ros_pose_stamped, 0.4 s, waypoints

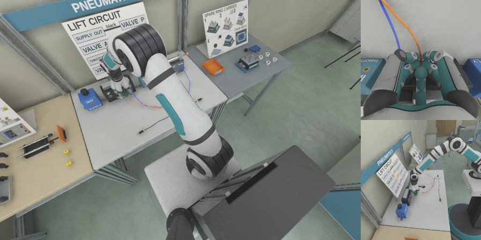R 683 136 58, 13 -1 -99, 81 58 10, 17, tips 0 -19 147, 18 -6 147, 7 6 144, 13 -17 92, -8 -5 144. Base. Camera -2 153 772, 41 -26 -87, -53 -85 0
pose: {position: {x: 0.6832, y: 0.1362, z: 0.0582}, orientation: {x: 0.457, y: 0.887, z: 0.027, w: 0.060}}
gripper: {position: 0.0167}
thumb: {thumb_x: 0.0000, thumb_y: -0.0187, thumb_z: 0.1467}
index: {index_x: 0.0180, index_y: -0.0056, index_z: 0.1466}
middle: {middle_x: 0.0067, middle_y: 0.0058, middle_z: 0.1436}
ring: {ring_x: 0.0127, ring_y: -0.0173, ring_z: 0.0924}
little: {little_x: -0.0078, little_y: -0.0047, little_z: 0.1438}
base: {forward: 0.0000, left: 0.0000, turn_left: 0.000}

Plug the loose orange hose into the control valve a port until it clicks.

pose: {position: {x: 0.6864, y: 0.1362, z: 0.0587}, orientation: {x: 0.457, y: 0.887, z: 0.029, w: 0.063}}
gripper: {position: 0.0232}
thumb: {thumb_x: 0.0000, thumb_y: -0.0184, thumb_z: 0.1466}
index: {index_x: 0.0176, index_y: -0.0050, index_z: 0.1469}
middle: {middle_x: 0.0131, middle_y: 0.0155, middle_z: 0.1443}
ring: {ring_x: 0.0127, ring_y: -0.0171, ring_z: 0.0929}
little: {little_x: -0.0180, little_y: -0.0074, little_z: 0.1443}
